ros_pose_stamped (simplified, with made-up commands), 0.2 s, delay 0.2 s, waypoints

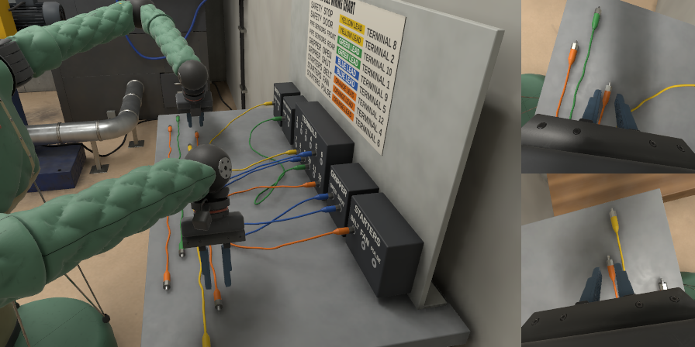R 684 -417 51, 4 -42 -91, -99 -10 0, 25. L 607 312 56, -5 42 -91, 99 13 0, 26. Base. Camera 715 -967 600, 7 86 -51, 100 -9 0
right_pose: {position: {x: 0.6842, y: -0.4166, z: 0.0507}, orientation: {x: 0.726, y: -0.653, z: 0.160, w: 0.144}}
right_gripper: {position: 0.0247}
left_pose: {position: {x: 0.6068, y: 0.3123, z: 0.0558}, orientation: {x: -0.644, y: -0.734, z: -0.142, w: 0.162}}
left_gripper: {position: 0.0257}
base: {forward: 0.0000, left: 0.0000, turn_left: 0.000}

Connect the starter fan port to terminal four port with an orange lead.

right_pose: {position: {x: 0.6819, y: -0.4175, z: 0.0486}, orientation: {x: 0.726, y: -0.653, z: 0.160, w: 0.144}}
left_pose: {position: {x: 0.6049, y: 0.3123, z: 0.0540}, orientation: {x: -0.645, y: -0.733, z: -0.143, w: 0.162}}
left_gripper: {position: 0.0264}
base: {forward: -0.0003, left: 0.0000, turn_left: 0.000}
